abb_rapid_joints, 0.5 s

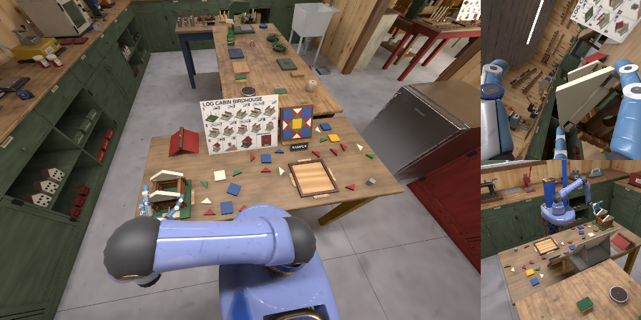R joints -87 59 5 107 -93 99 -14, 299 427 179, 100 1 9, 9 1 -100, 142, tips 0 -91 142, 80 46 141, -80 46 141. Torso joints 596. Base. Head -8 55. Camera 11 141 770, 57 -8 -82, -14 -99 0
MoveAbsJ [-87.3,58.8,5.0,106.7,-93.3,98.9,-14.4], vmax, fine, tool0;
g_MoveTo 142.1;
Set_thumb [0.0,-90.6,141.7];
Set_index [79.7,45.6,140.8];
Set_middle [-80.0,45.7,140.6];
Set_torso [596.2];
Set_base [0.0,0.0,0.0];
Set_head [-8.0,55.0];

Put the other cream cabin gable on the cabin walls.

MoveAbsJ [-87.4,61.1,4.8,105.4,-93.2,98.9,-13.5], vmax, fine, tool0;
Set_thumb [0.0,-90.3,141.8];
Set_index [47.2,40.6,149.8];
Set_middle [-49.0,40.7,149.6];
Set_base [0.0,0.1,0.0];
Set_head [-8.1,55.0];
